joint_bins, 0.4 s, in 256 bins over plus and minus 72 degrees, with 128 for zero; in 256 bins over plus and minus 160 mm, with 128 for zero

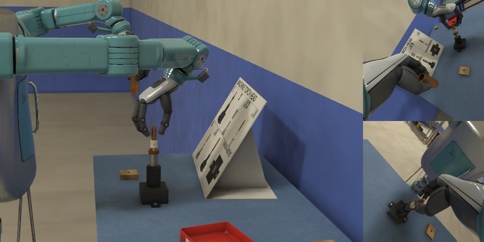R joints 95 -9 -94 42 117 -115 -135, 451 -2 189, 0 0 -100, -98 -19 0, 25, tips 15 27 124, 24 67 125, 6 67 125. L joints 131 86 -113 119 100 -62 -4, 425 335 279, 1 0 -100, -79 61 0, 18, tips 15 -30 124, 25 -63 125, 7 -63 124. Torso joints 326. Base. Camera 303 -1497 545, 14 97 -22, 99 -14 2

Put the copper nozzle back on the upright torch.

128 128 128 128 128 128 128 40 128 133 128 128 123 128 128 123 128 128 128 128 128 128 128 128 8 128 128 128 128 128 128 128 128 128 128 128 128 128
